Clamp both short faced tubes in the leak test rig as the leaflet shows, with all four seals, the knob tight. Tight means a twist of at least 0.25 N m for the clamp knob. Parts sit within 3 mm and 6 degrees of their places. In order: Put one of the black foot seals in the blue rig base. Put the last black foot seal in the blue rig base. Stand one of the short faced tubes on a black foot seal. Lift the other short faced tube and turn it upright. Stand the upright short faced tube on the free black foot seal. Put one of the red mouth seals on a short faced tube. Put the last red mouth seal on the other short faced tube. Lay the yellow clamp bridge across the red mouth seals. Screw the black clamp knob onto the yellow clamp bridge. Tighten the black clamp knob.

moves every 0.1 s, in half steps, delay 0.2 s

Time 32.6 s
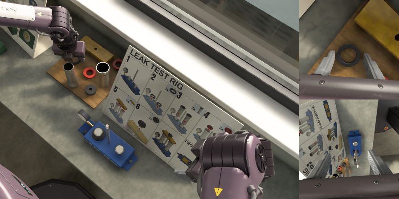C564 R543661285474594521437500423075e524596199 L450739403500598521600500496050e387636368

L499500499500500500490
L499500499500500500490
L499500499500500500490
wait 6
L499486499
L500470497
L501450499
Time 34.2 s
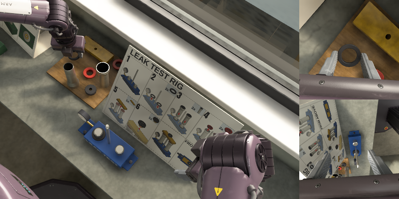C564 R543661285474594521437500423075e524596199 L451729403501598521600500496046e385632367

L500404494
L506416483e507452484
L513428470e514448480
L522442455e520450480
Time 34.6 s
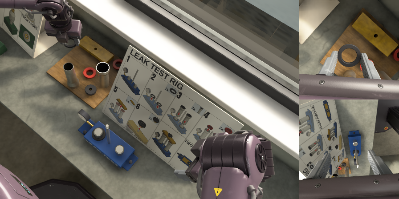C564 R543661285474594521437500423075e524596199 L450709403501598521600500496046e382624365

L529456439e524456479
L536470426500502500500e531456477
L542480418
L546482414e544466479
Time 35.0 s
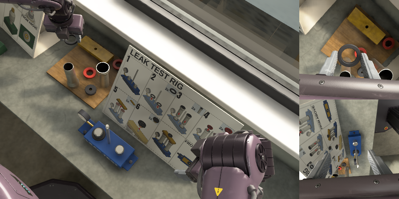C564 R543661285474594521437500423075e524596200 L455695394501598521600500496046e384613360

L546486414500502500500e548464474
L545486415
L543486416e547480479
L543486414499502499500e549470467
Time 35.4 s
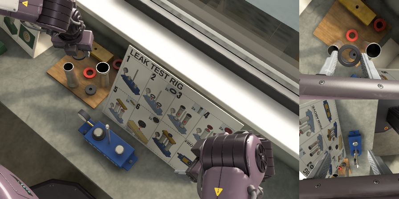C564 R543661285474594521437500423075e524596200 L465692375501598521600501495046e393604355

L543484414
L542484412e554482469
L543484414e554478457
L546482416500502500500e553474449
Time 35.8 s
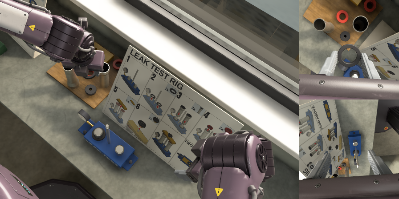C564 R543661285474594521437500423075e524596200 L476688354501598521600500493046e406598347

L545484418
L543484416499502499500
L545486415e555496456
L543488416
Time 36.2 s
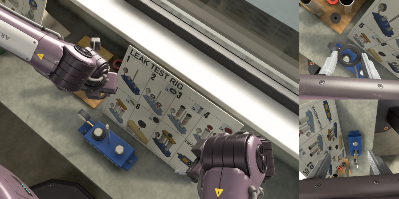C564 R543661285474594521437500423075e524596200 L486685337501598522600501493046e414594339

L542492418500502500500e549490436
L538506428
L531520440
L521538459
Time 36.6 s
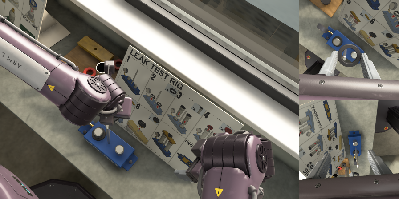C564 R543661285474594521437500423075e524596200 L496683319501598521600501492046e425592327

L513556476
L504578487
L499588493
L496586496
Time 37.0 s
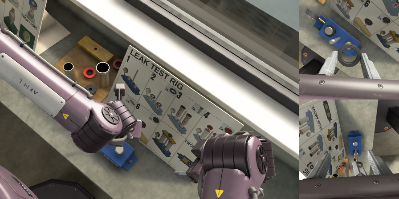C564 R543661285474594521437500423075e524596200 L501691309501598521600501491046e434597322

L496578499
L494568500
L494558500e521548518
L494550500
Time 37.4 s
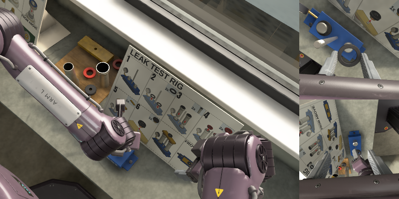C564 R543661285474594521437500423075e524596200 L502710308501598521600501491046e441606325

L497540500
L499528499e513526504
L497520500
L496510499
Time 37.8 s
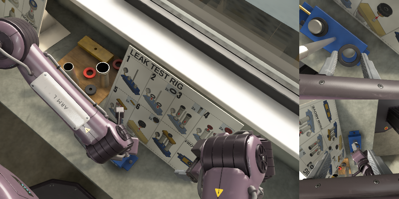C564 R543661285474594521437500423075e524596200 L501722308501598521600501491046e445615327

hold
hold
hold
hold
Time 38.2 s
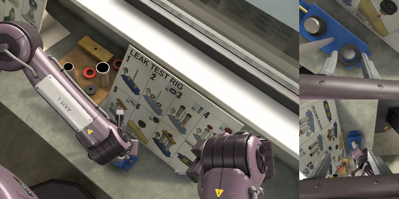C564 R543661285474594521437500423075e524596200 L501725308501598521600500491046e446617328

hold
L496498501
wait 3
L497502500
hold
L497504500
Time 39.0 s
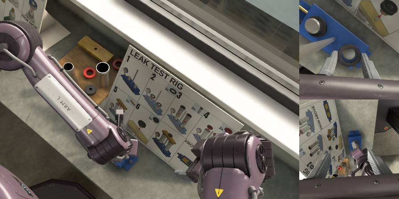C564 R543661285474594521437500423075e524596200 L501725308501598521600500491046e446617328

L497506500
L497508500
L497506500
L497508500e504516507
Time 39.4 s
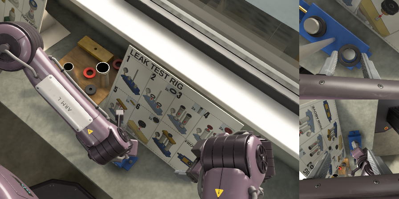C564 R543661285474594521437500423075e524596200 L501726308501598521600500491046e446618328

L497512500
L497516500e506526508
L497516500
L497514500
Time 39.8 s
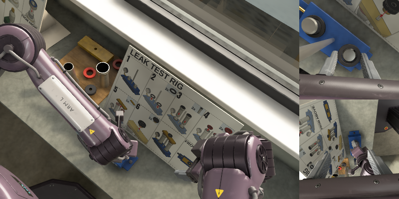C564 R543661285474594521437500423075e524596200 L501728308501598521600500491047e447620329

L499514501
L497512500
L497508500
L497504500
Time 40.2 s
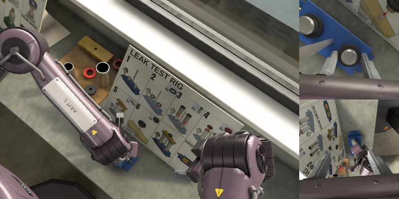C564 R543661285474594521437500423075e524596200 L501732309501598521600501491046e448624330

L497502500
hold
hold
hold
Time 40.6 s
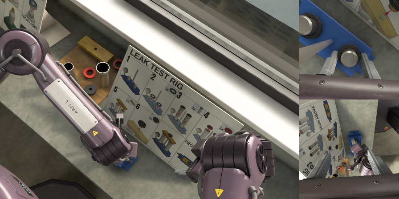C564 R543661285474594521437500423075e524596200 L501733309501598521600500491046e448625330

L499500499500502500514
L499500499500502500510
hold
hold
hold
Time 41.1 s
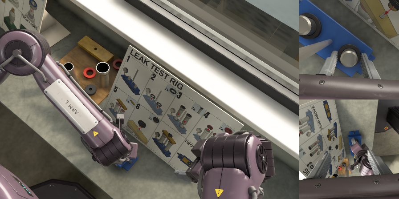C564 R543661285474594521437500423075e524596200 L501734309501598521600501490049e448625330

hold
hold
hold
L497484500
L497468500
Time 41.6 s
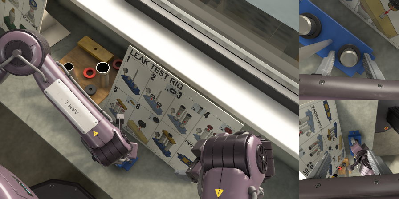C564 R543661285474594521437500423075e524596200 L501734308501598521600501490056e448625330

L499450499
L499436499
L499416499
L497404497
